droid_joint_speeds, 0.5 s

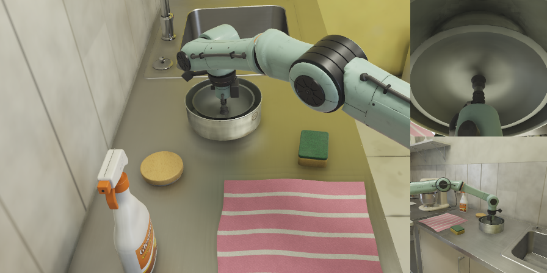R joints 41 75 -9 37 10 68 -47, 763 -636 20, 0 1 -100, 0 -100 -1, 0. Camera 693 283 710, 11 -76 -64, -99 -7 -8

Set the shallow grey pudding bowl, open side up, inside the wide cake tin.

[0.00, 0.04, 0.01, -0.03, -0.01, 0.00, 0.01, 0.00]
